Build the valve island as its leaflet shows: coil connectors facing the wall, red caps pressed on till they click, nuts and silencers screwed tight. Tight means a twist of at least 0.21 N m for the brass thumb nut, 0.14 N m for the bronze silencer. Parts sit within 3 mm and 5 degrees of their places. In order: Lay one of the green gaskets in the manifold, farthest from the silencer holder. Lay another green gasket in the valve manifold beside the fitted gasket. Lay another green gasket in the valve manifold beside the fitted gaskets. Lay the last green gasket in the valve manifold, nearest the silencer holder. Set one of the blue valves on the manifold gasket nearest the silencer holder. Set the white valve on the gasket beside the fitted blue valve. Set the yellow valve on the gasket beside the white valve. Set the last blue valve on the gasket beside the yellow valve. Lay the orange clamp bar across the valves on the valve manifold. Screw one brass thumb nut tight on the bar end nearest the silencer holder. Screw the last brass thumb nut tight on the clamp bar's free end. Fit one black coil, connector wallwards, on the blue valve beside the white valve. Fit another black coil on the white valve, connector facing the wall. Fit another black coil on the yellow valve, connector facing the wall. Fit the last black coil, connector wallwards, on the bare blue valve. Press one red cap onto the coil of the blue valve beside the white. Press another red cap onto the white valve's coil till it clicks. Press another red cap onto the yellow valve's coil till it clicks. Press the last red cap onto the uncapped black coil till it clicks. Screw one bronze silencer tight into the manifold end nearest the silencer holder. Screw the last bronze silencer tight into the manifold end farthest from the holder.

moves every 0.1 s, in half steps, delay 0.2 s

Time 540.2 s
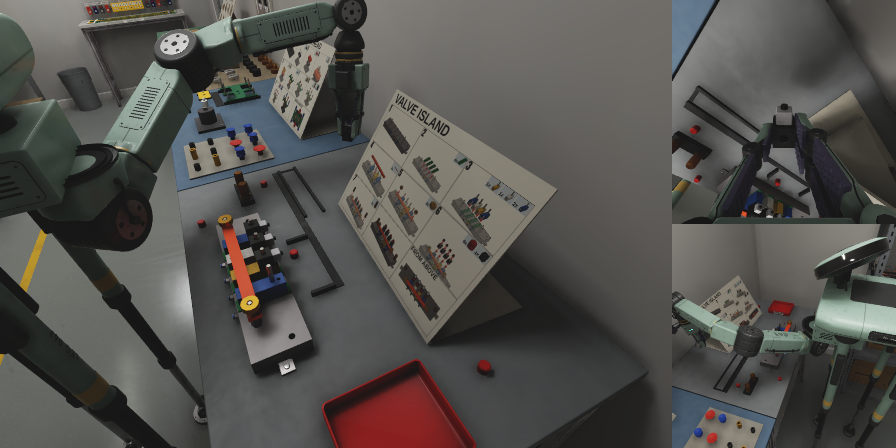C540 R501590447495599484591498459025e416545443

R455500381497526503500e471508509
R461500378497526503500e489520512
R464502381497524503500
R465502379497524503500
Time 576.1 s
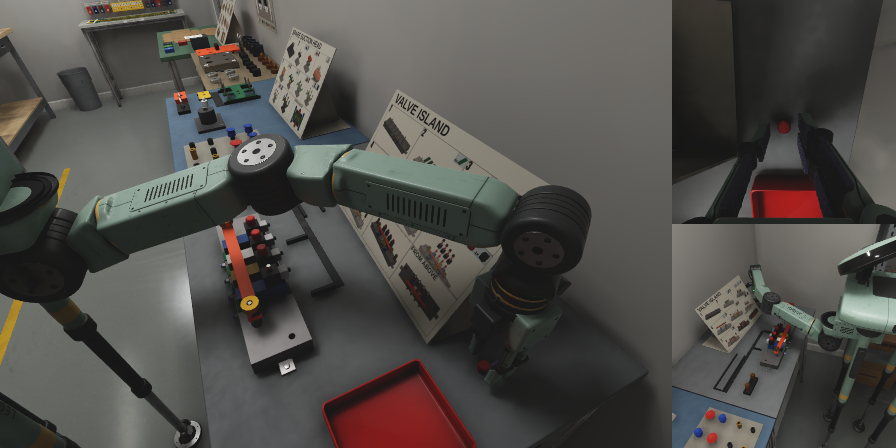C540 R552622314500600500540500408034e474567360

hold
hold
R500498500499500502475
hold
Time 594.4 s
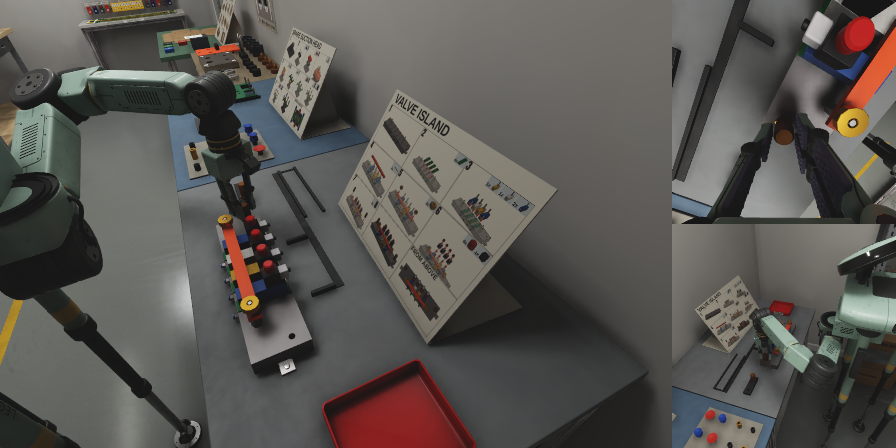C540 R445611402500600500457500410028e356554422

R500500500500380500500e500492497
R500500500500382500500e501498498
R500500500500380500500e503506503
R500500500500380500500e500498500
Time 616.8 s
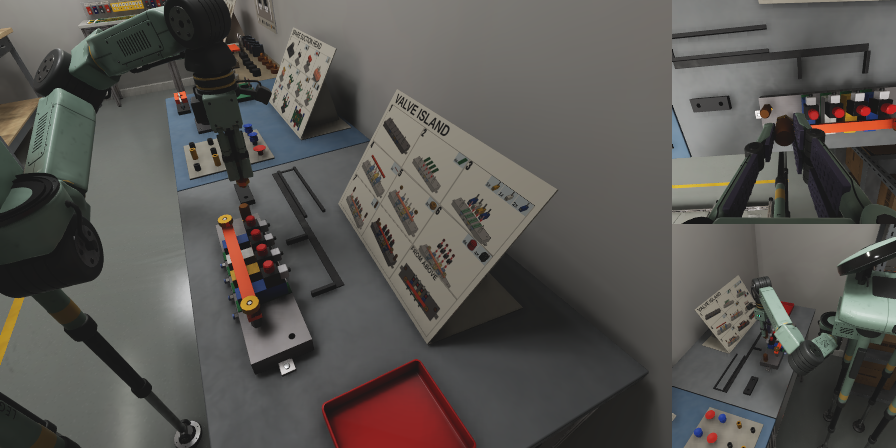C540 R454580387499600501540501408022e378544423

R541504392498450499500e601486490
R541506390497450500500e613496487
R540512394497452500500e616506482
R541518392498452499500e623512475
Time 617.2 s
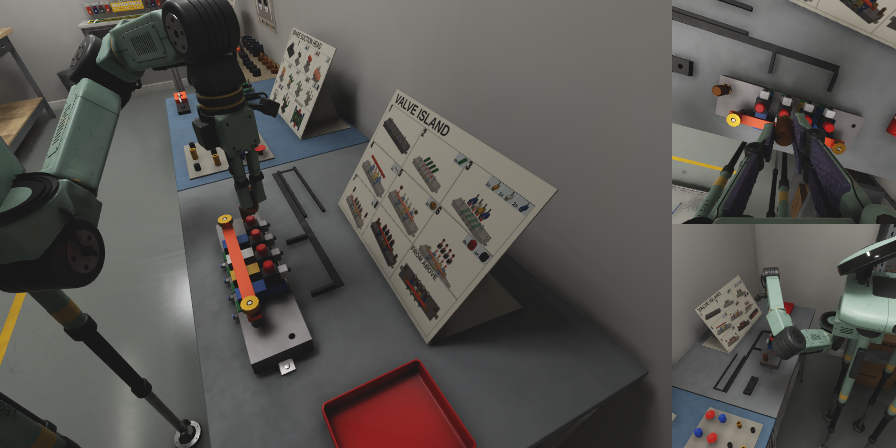C540 R463580362499600500573501432022e399541421

R540526397498452499500e618518468
R539536398498450499500e609514460
R536550404498450499500e600518455
R533564414498452499500e584516456
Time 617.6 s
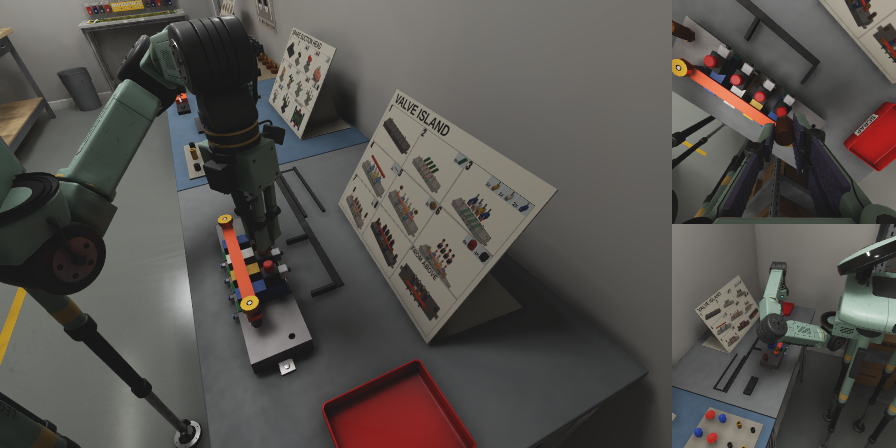C540 R472585339499600500593501463022e425543413

R525574435498456499500e569532470
R517578454498460499500e551534481
R510568477498474499500
R504550493498488499500
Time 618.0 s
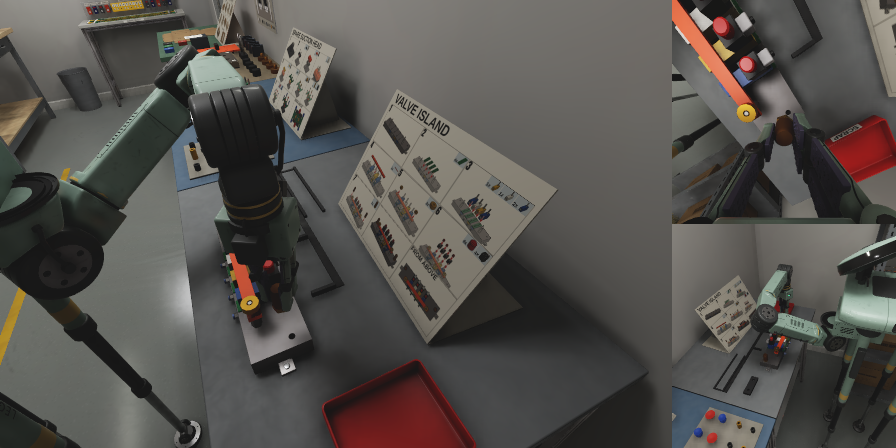C540 R477598325499600500600501492022e440548406

R501528498
hold
hold
hold
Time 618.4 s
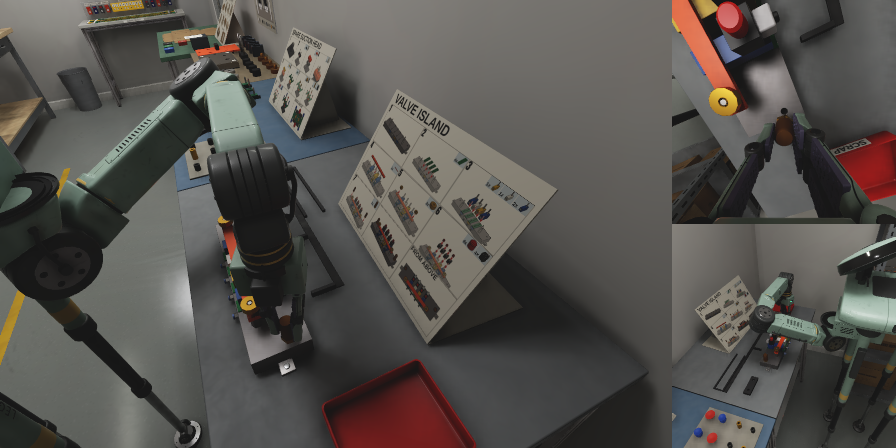C540 R478607323500600500600500500022e442550406

R499502513
R499504523
R500504518
R500504506
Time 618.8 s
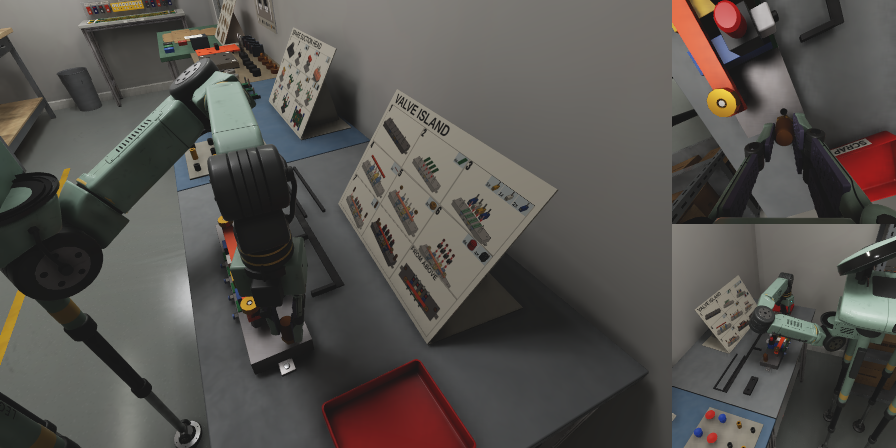C540 R478608325500600499600500500022e440551408

R500508500
R500512500
R500512500
R500508500501500498500
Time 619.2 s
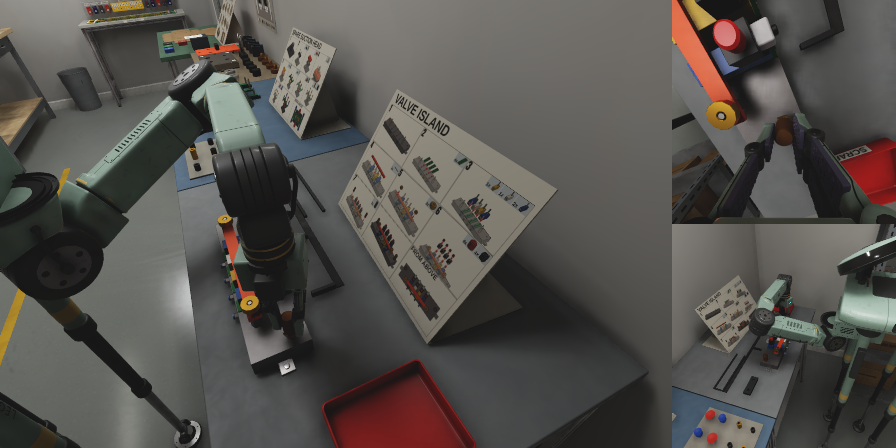C540 R478609326500600499600500500022e440551408

hold
hold
R500502500500536500500
R500502500500576500500e517540505
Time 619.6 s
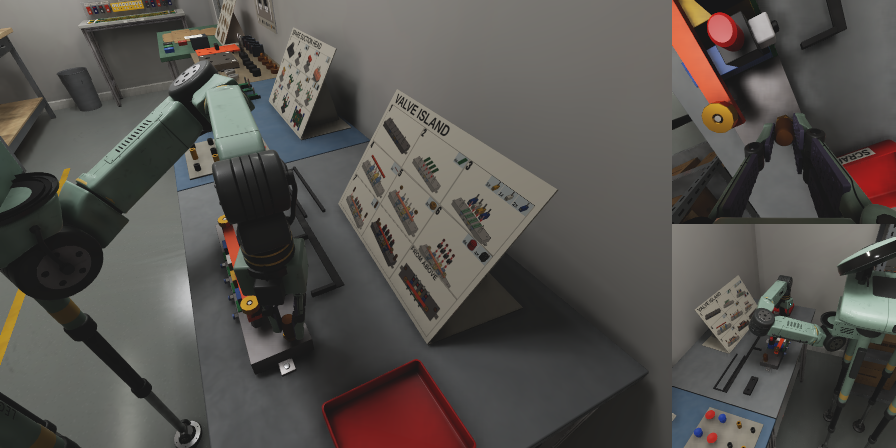C540 R478610326500600500600500500022e440551408

R500502500500600500500
R500502500500612500500
R500502500500620500500
R500502500500622500500e514534499
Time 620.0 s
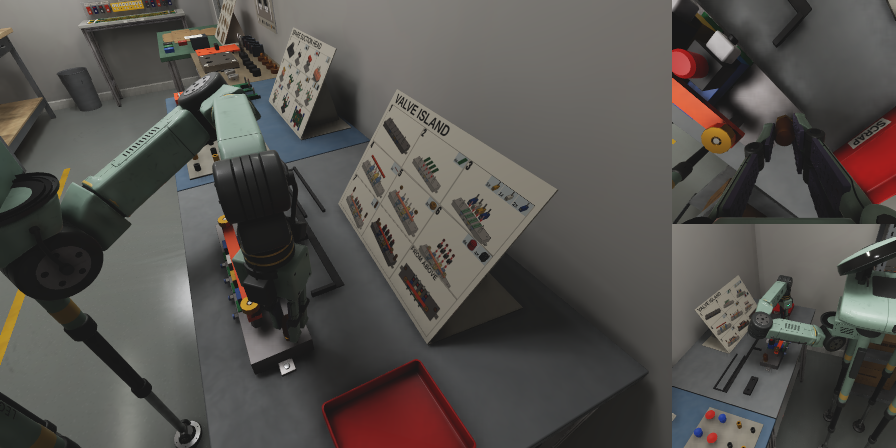C540 R478610326500600500584500447022e443560409

R500502500500622500500e507520501
R500502500500622500500e501502498
R500502500500620500500e501502498
R500502500500620500500e499500502
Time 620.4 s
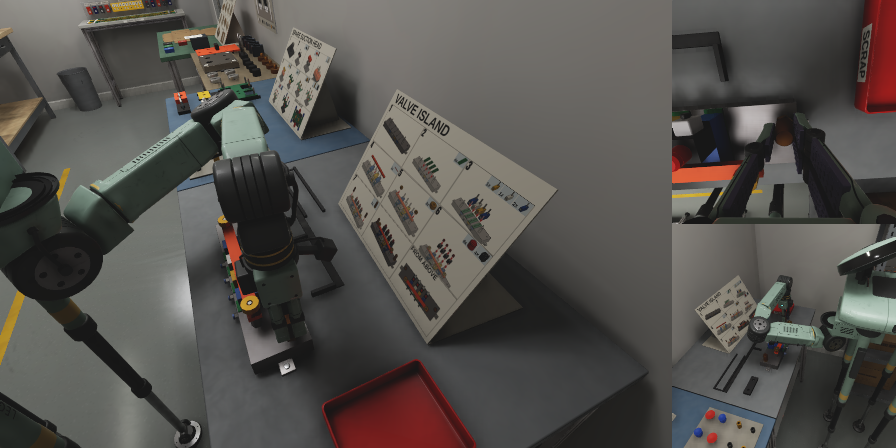C540 R478610326500600500500500400022e445564409

R500502500500620500500e501502498
R500502500500620500500e500500500
R500502500500620500500e501502498
R500500500500622500500e500500500
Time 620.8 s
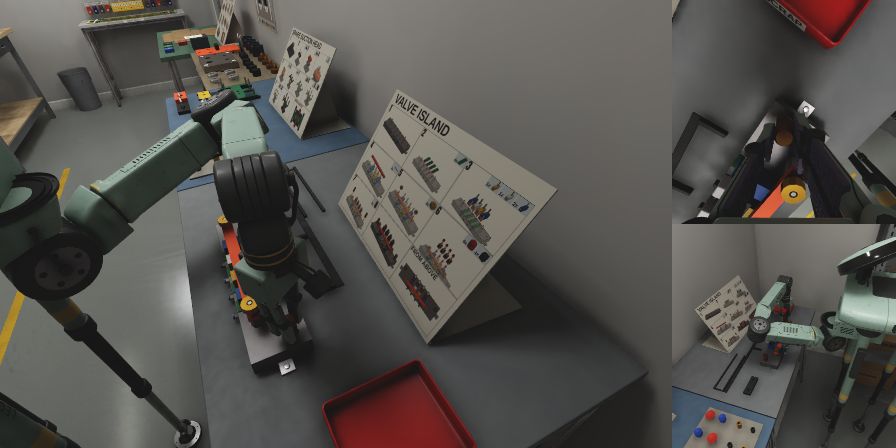C540 R478610326500600500423500437022e445564409

R500500500500620500500e501502498
R500500500500618500500e498494499
R500500500500618500500e501500498
R500500500500622500500e500500500
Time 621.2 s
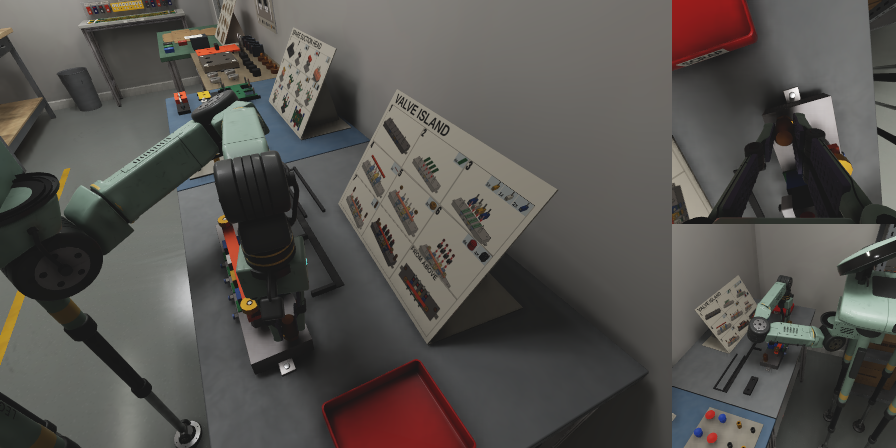C540 R478610326500600500402500520022e445564409

R500500500500620500500e501502498
R500500500500618500500e500498500
R500500500501620498500e503500497
R499500502501620498500e500496497
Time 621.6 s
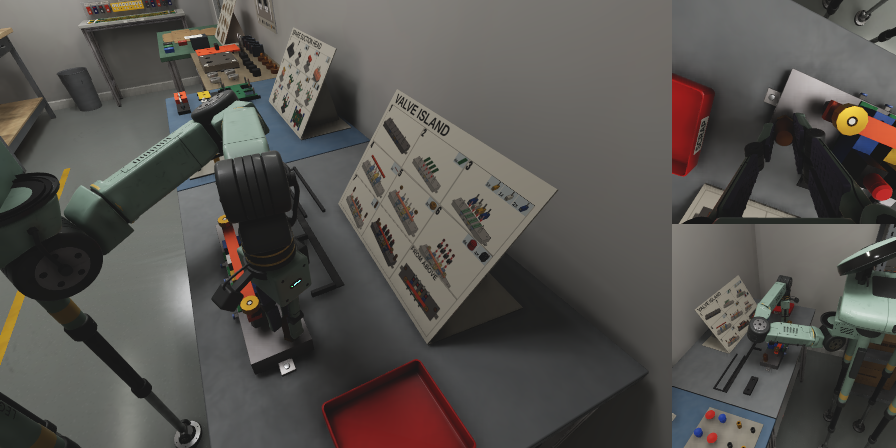C540 R478610326500600500445500583022e445565409

R499500502500618500500e500502500
R500500500500616500500e500500500
R500500500500604500500e498494499
R500500500500582500500
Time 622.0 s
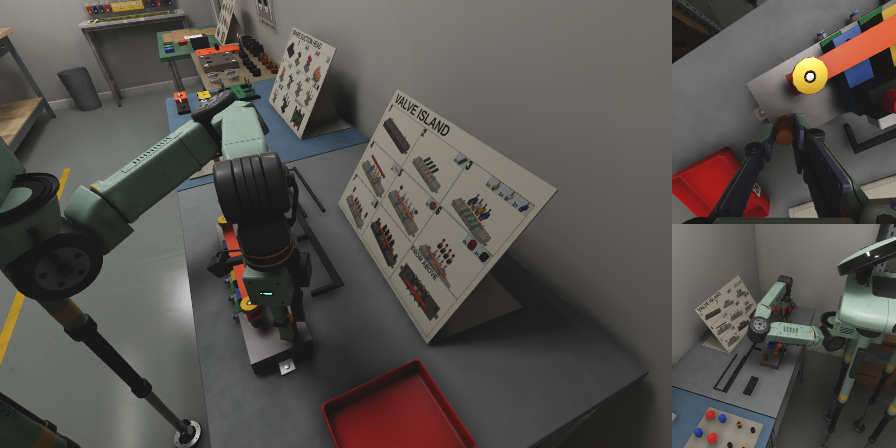C540 R478610326500600500529500596022e445565409

R500500500500546500500
hold
hold
R500500500500500500500
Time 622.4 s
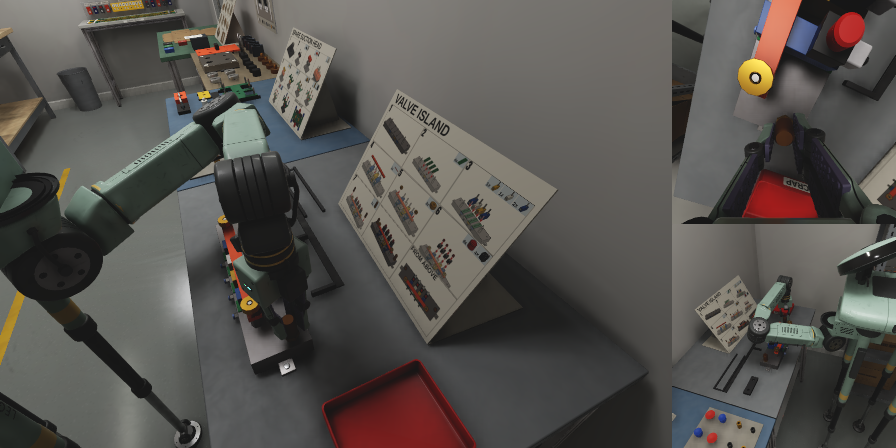C540 R478611326500600500571500570022e446566409

hold
R500500500500494500506
R500500500500464500500
R500500500500428500500
R500500500500400500500
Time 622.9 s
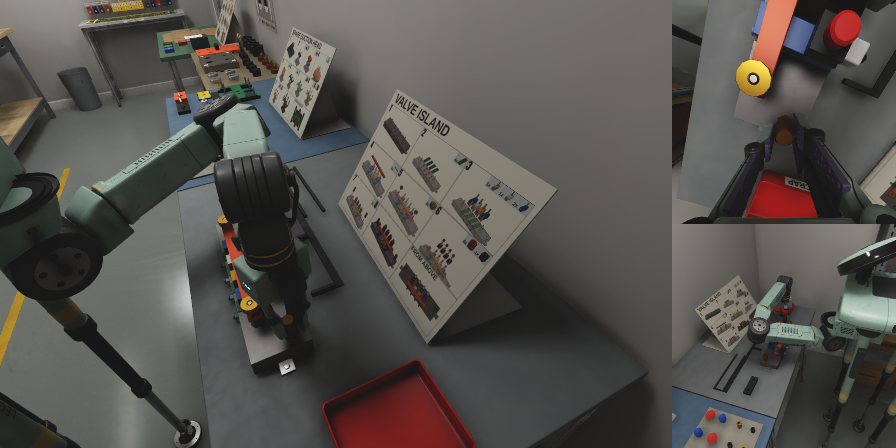C540 R478611326500600500568500573026e445565409

R500500500500386500500e479446497
R500500500500382500500
R499500502500382500500e489476498
R499500502500380500500e496492499
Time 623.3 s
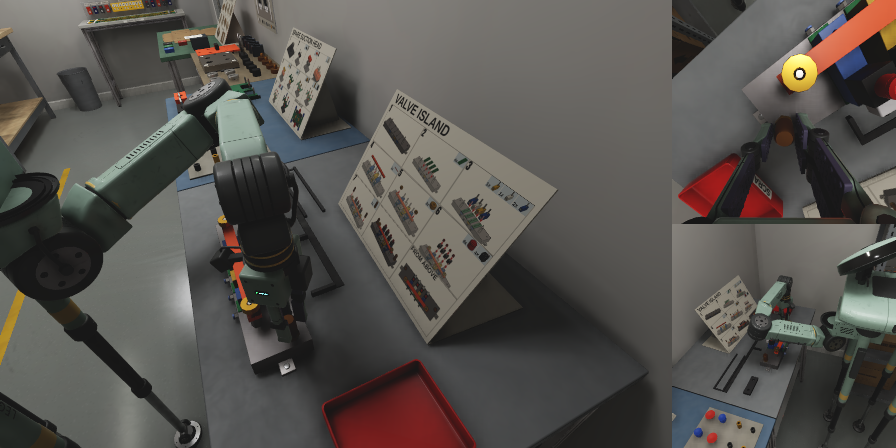C540 R478611326500600500500500600028e441554409

R500500500499378502500e502504501
R501500498500378500500e503502500
R501500498500380500500e501500498
R500500500500382500500e502506501
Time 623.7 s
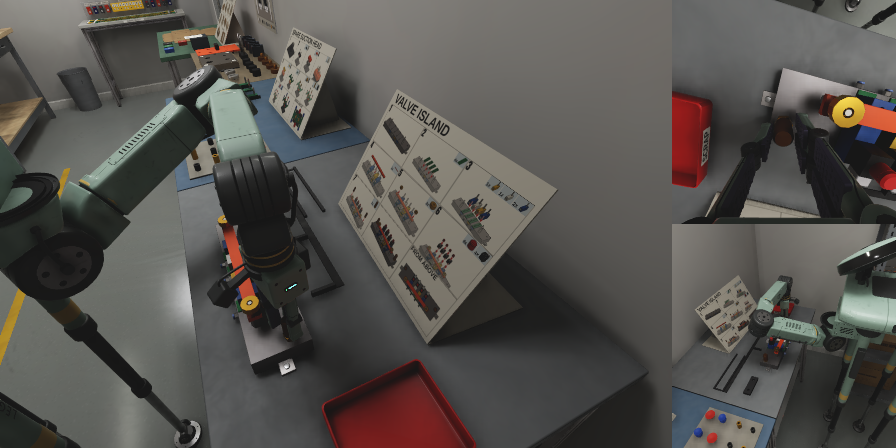C540 R478611326500600500422500563028e441554408

R500500500500380500500e499500502
R500500500500380500500e502504501
R500500500500380500500e494490500
R500500500500380500500e499500502
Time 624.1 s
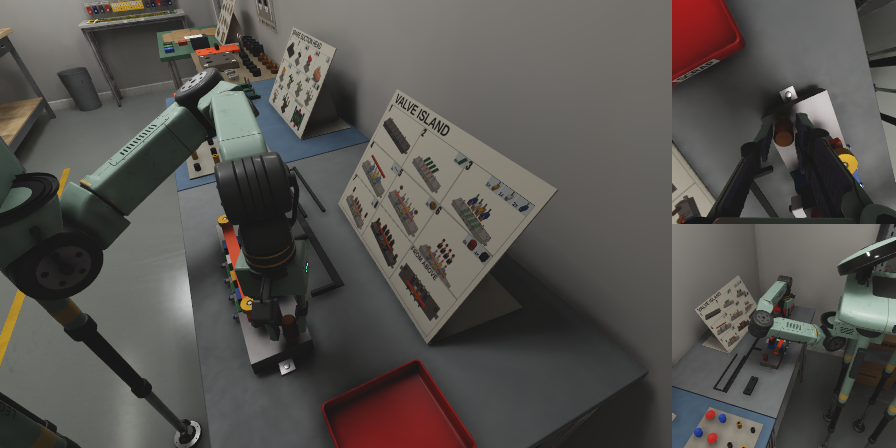C540 R478611326500600500402500480028e441554408

R499500502500380500500e499502502
R500500500500380500500e500502500
R500500500500380500500e503502497
R500500500500380500500e500500500
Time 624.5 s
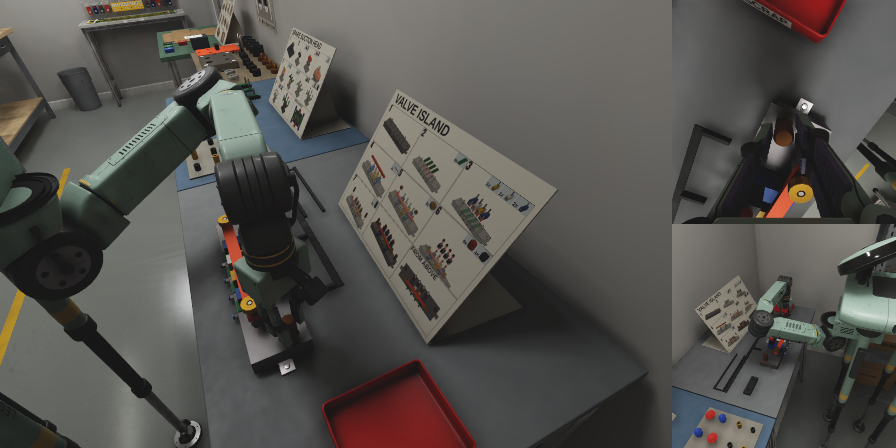C540 R478611326500600500454500411028e441554409

R500500500500382500500e503504500
R500500500500382500500e500500500
R500500500500378500500e501502498
R500500500500380500500e497492497
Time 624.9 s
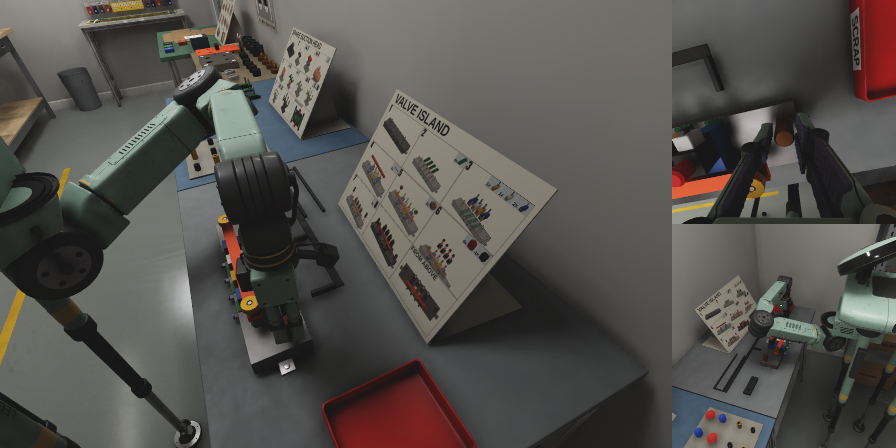C540 R478611326500600500539500408028e441554409

R500500500500382500500e500496497
R500500500500396500500e497492497
R500502500500416500493
R500500500500454500500
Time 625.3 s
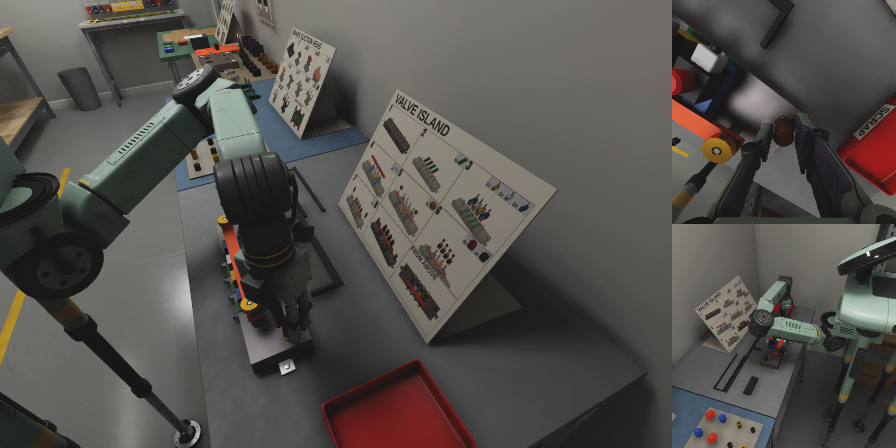C540 R478611326500600500596500471028e440553408

R500500500500484500500
hold
hold
hold
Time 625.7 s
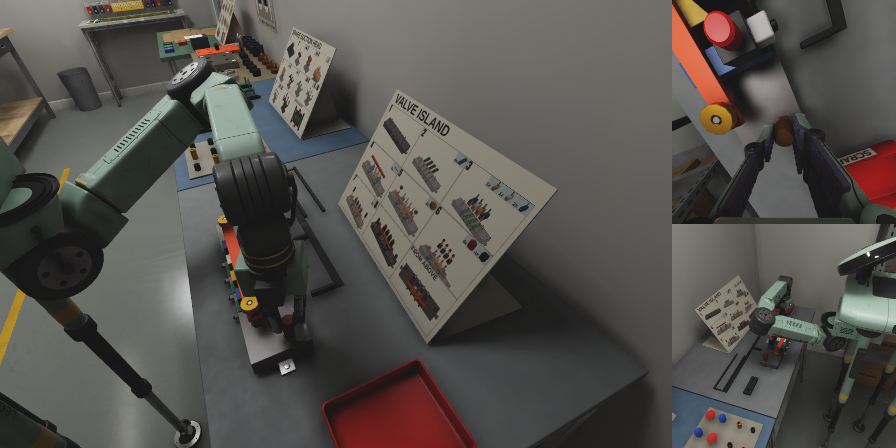C540 R478611326500600500600500500022e439550408

R500500500500536500500
R500500500500576500500
R500500500500600500500e522548506
R500500500500614500500
R500500500500618500500
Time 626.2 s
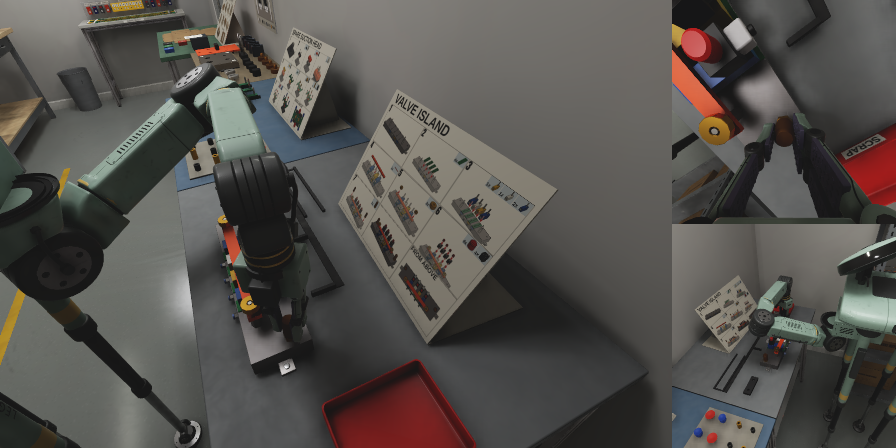C540 R478611326500600500589500454022e442556409

R500500500500618500500
R500500500500618500500e508522499
R500500500500620500500e506516500
R500500500500620500500e498496499
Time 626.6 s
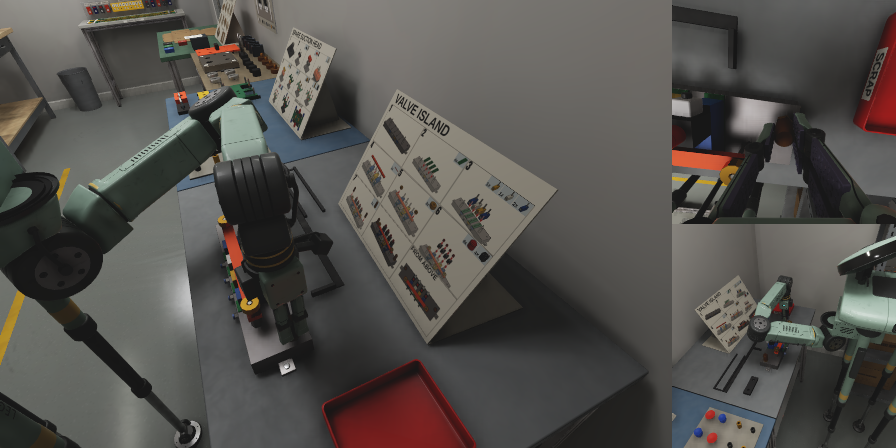C540 R478611326500600500532500405022e445564409

R500502500500618500500e500500500
R500502500500618500500e497494500
R500502500500622500500
R500500500500622500500e498496499
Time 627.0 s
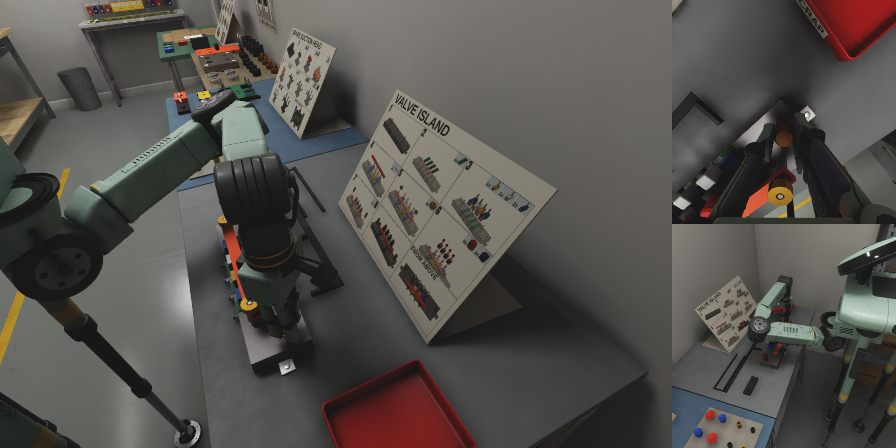C540 R478611326500600500448500415022e445564409

R500500500500620500500e500500500
R500500500500620500500e497492500
R500500500502620501500e503504500
R500500500502620501500e500496500
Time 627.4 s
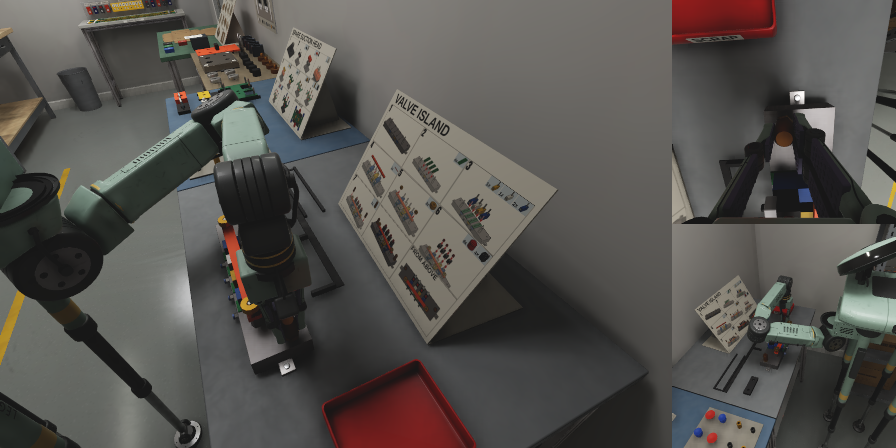C540 R478611326500600500401500487022e445565409

R500500500500620500500e502506501
R500500500500622500500e497492500
R500502500500620500500e500502500
R500502500500620500500e497494500
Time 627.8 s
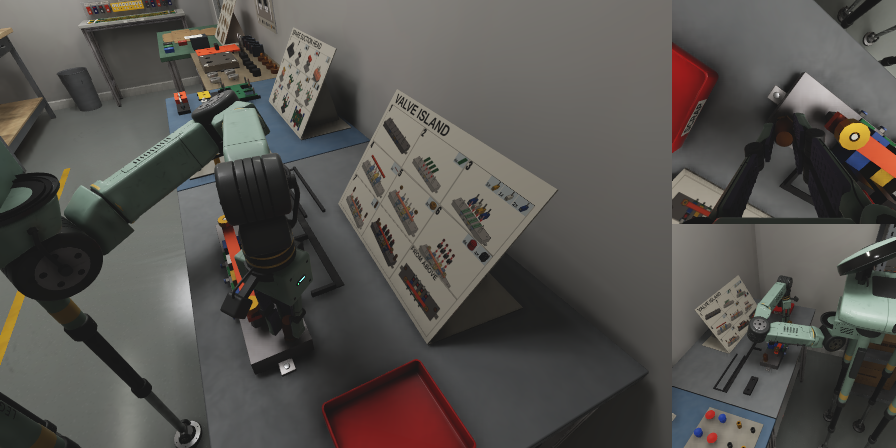C540 R478611326500600500428500569022e445565409

R500500500500620500500e502506501
R500500500500622500500e499498502
R500500500500616500500e502506501
R500500500500600500500
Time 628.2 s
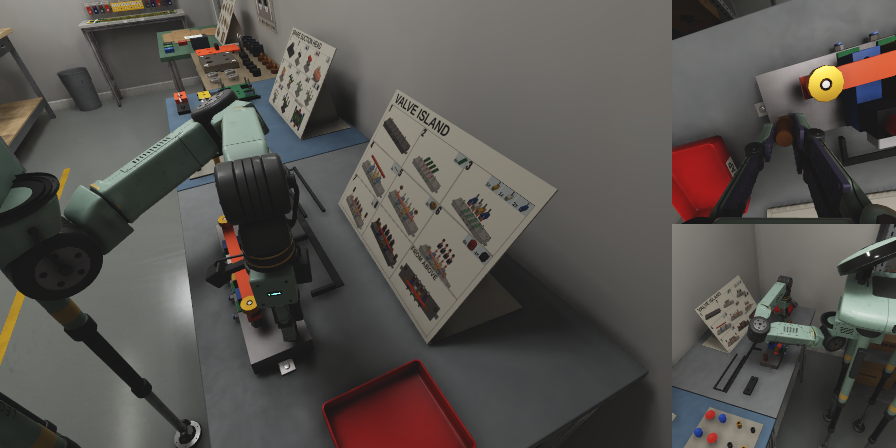C540 R478611326500600500509500600022e445565409

R500500500500582500500
R500500500500548500500
hold
hold
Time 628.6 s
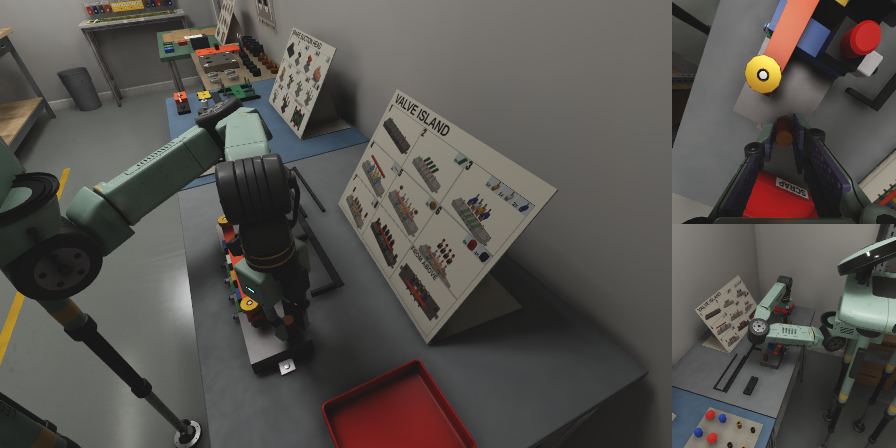C540 R478611326500600500569500572022e447569409

hold
R500500500500462500506
R500500500500424500500
R500500500500400500500
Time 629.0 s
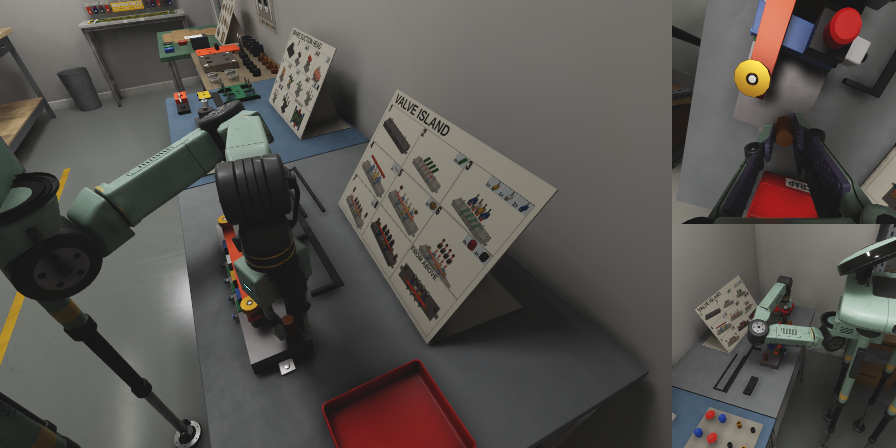C540 R478611326500600500570500572022e447568409

R500500500500388500500
R500500500500378500500e477446499
R500500500500380500500
R502500501500380500500e487472499
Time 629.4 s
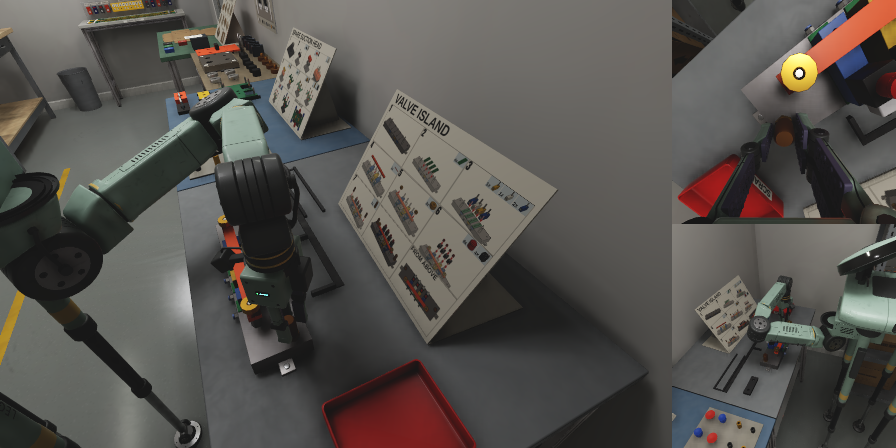C540 R478611326500600500501500600028e443559409

R500500500500380500500e493486502
R500500500500378500500e499498502
R500500500500380500500e497494500
R500500500500380500500e502504501
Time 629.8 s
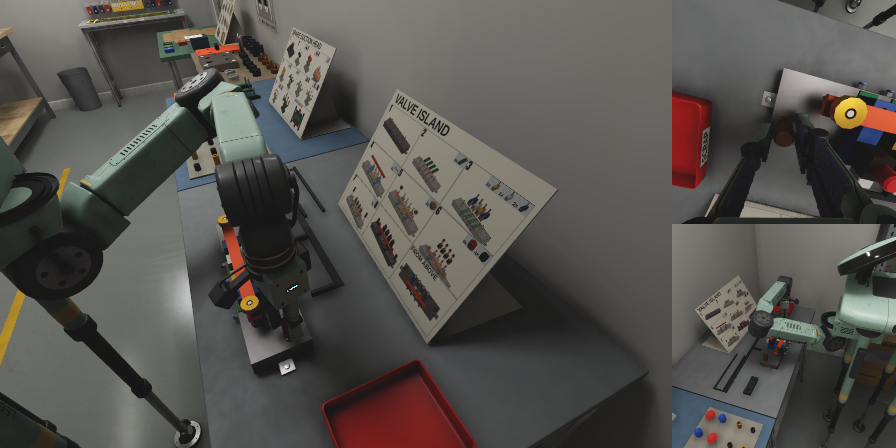C540 R478611326500600500423500563028e441554408

R500500500500382500500e500502500
R500500500500380500500e500504500
R500498500500378500500e502504501
R500498500500382500500e500498500
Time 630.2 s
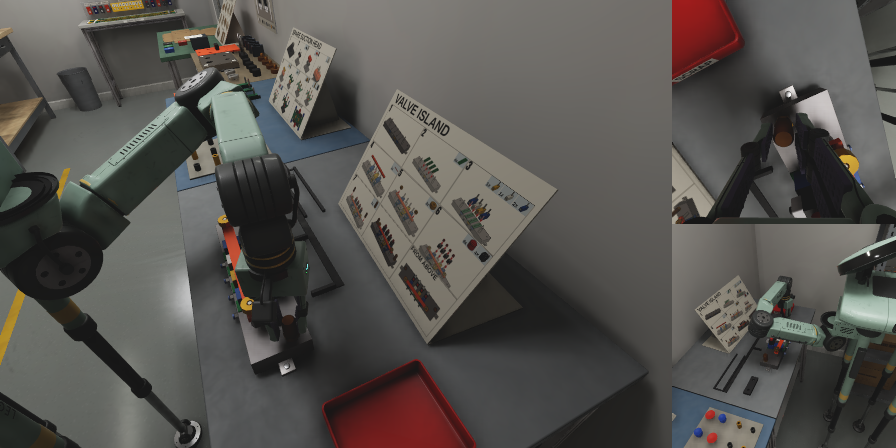C540 R478611326500600500405500468028e441554409

R500500500500378500500e498496499
R500502500500380500500e496494499
R500500500500380500500e502504501
R500500500500380500500e500500500
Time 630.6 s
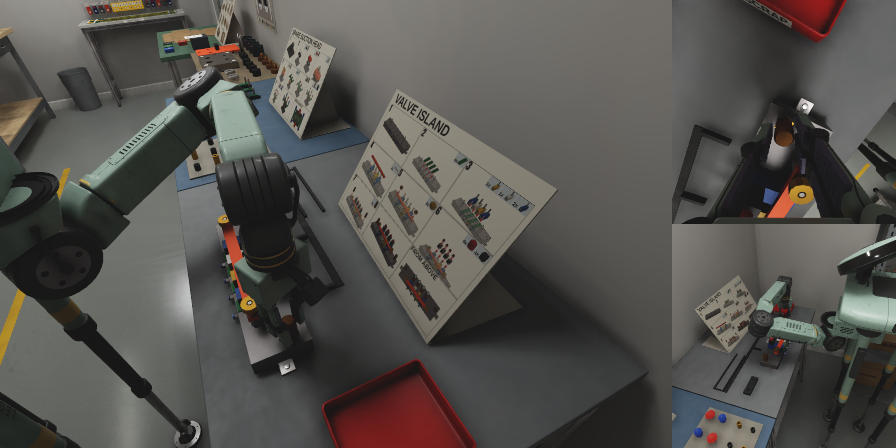C540 R478611326500600500465500407028e441554409

R500500500500378500500e503504500
R500500500500380500500e501502498
R500500500500380500500e501500498
R500500500500380500500e502506501
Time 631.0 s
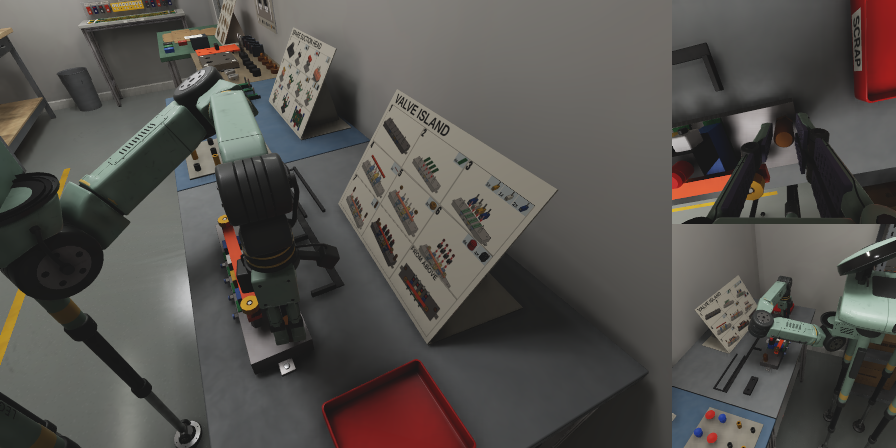C540 R478611326500600500550500413028e441554409

R500500500500382500500e498496499
R500500500500398500500
R500500500500420500493
R500500500500452500500e493482496
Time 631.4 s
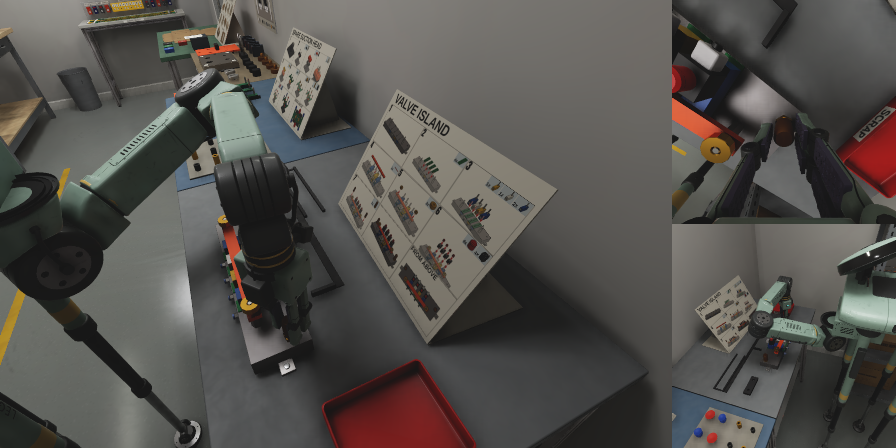C540 R478611326500600500596500472028e440552408

hold
hold
R500500500
hold
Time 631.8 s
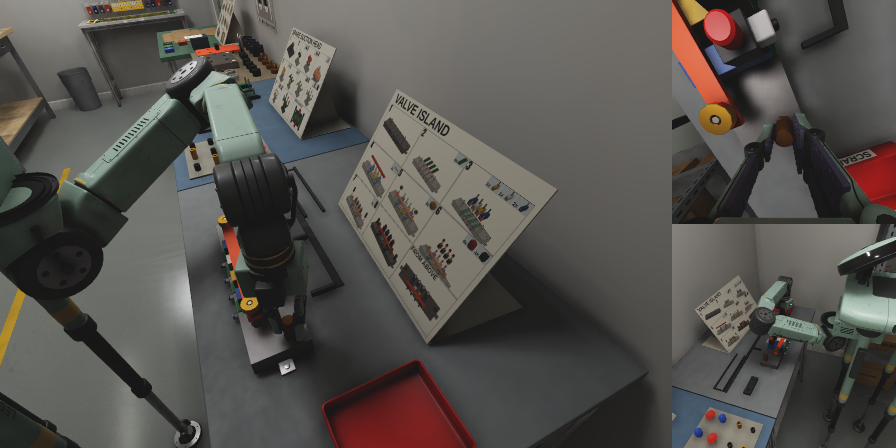C540 R478611326500600500600500500022e439550408

hold
R500500500500538500500
R500500500500576500500
R500500500500602500500
R500500500500612500500e523554504
R500500500500618500500
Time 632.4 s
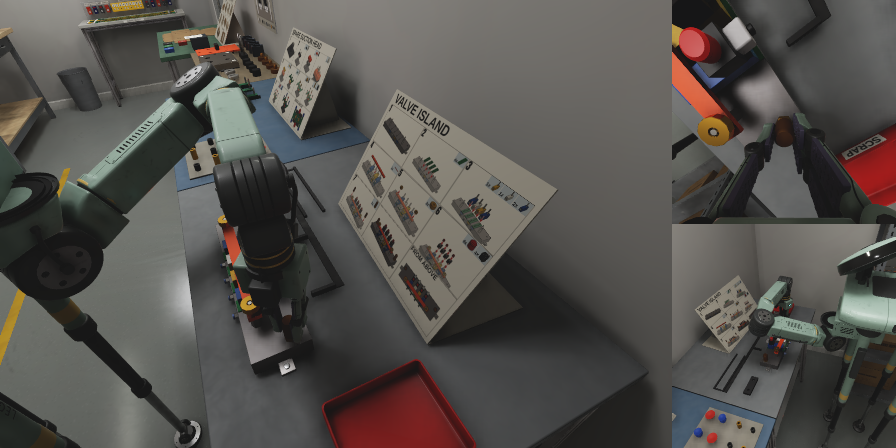C540 R478611326500600500594500465022e441555409

R500500500500620500500
R500500500500622500500e510522498
R500500500500622500500e504514501
R498500499500622500500e500498500
